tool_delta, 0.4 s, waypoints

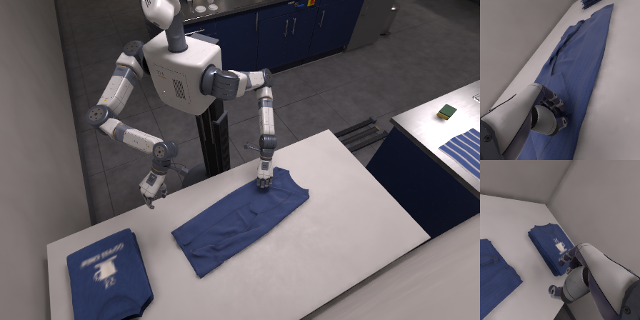R -327 926 470, -5 100 -7, -57 -9 -82, 29, tips 15 16 124, 15 77 126, 7 43 74, -10 41 66, -21 39 60. L 103 1153 693, -1 100 -7, 13 7 99, 11, tips 15 -34 124, 21 -60 125, 4 -60 125, -13 -60 122, -28 -62 109. Base. Camera 1183, 0 81 59, 100 0 0

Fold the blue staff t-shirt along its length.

R500500500500500500501t500500500i500500500m500500499r500500500l500500500 L501501498500500500512t500507500i500494500m500493500r500493500l501493500 B500500500
